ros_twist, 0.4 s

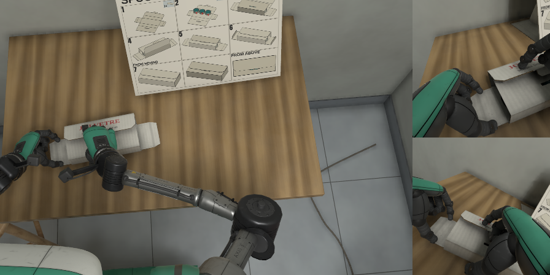R 489 32 56, 12 34 -93, 97 16 18, 53, tips 15 2 125, 15 96 125, 7 44 74, -10 41 66, -21 39 59. L 503 128 14, 7 -47 -88, -99 -13 -1, 38, tips 18 -10 125, 16 -80 125, 6 -45 64, -10 -42 58, -21 -41 52. Base. Camera 63 -249 1241, 35 -2 -94, -7 -100 0

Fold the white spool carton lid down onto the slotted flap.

right_twist: {linear: {x: 0.000, y: 0.000, z: -0.016}, angular: {x: 0.06, y: -0.31, z: 0.00}}
right_gripper: {position: 0.055}
right_thumb: {thumb_x: 0.000, thumb_y: 0.000, thumb_z: 0.000}
right_index: {index_x: -0.002, index_y: -0.002, index_z: 0.002}
right_middle: {middle_x: 0.000, middle_y: 0.000, middle_z: 0.000}
right_ring: {ring_x: 0.000, ring_y: 0.000, ring_z: 0.000}
right_little: {little_x: 0.000, little_y: 0.000, little_z: 0.000}
left_twist: {linear: {x: 0.000, y: 0.000, z: 0.000}, angular: {x: 0.00, y: 0.00, z: 0.00}}
left_gripper: {position: 0.023}
left_thumb: {thumb_x: 0.000, thumb_y: 0.000, thumb_z: 0.000}
left_index: {index_x: 0.000, index_y: 0.000, index_z: 0.000}
left_middle: {middle_x: 0.000, middle_y: 0.000, middle_z: 0.000}
left_ring: {ring_x: 0.000, ring_y: 0.000, ring_z: 0.000}
left_little: {little_x: 0.000, little_y: 0.000, little_z: 0.000}
cmd_vel: {linear: {x: 0.000, y: 0.000}, angular: {z: 0.000}}
